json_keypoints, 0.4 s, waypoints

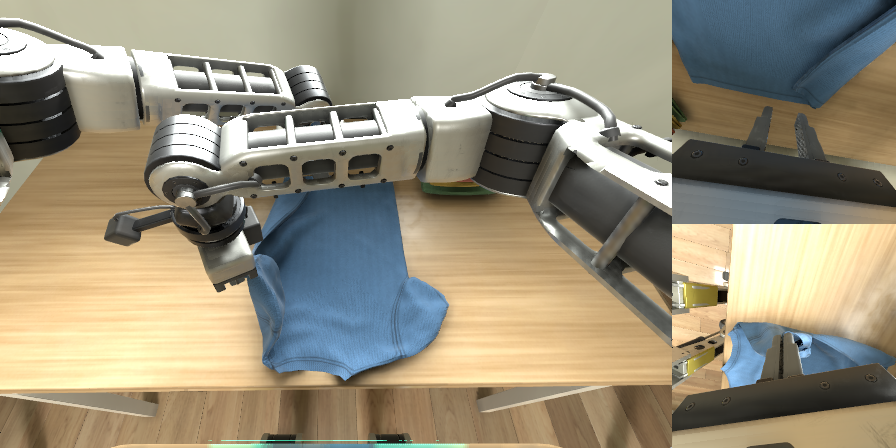R 307 141 934, 0 9 -100, 88 47 4, 2. L 573 42 892, 38 0 -93, 0 100 0, 31. Base. Head 0 54. Camera 113 0 1325, 58 0 -81, 0 -100 0
{"right": {"points": [307.1, 130.1, 1053.6, 297.7, 135.7, 933.6, 317.2, 146.1, 934.5]}, "left": {"points": [527.5, 41.6, 1002.7, 573.0, 67.2, 891.7, 573.0, 16.0, 891.7]}, "base": [0.0, 0.0, 0.000], "head": [-0.001, 0.950]}

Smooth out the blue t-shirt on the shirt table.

{"right": {"points": [309.9, 121.7, 1051.5, 300.4, 128.4, 931.7, 318.5, 137.4, 932.4]}, "left": {"points": [527.5, 41.6, 1002.0, 572.5, 67.2, 890.7, 572.5, 16.0, 890.7]}, "base": [-0.5, 0.0, 0.000], "head": [-0.003, 0.937]}
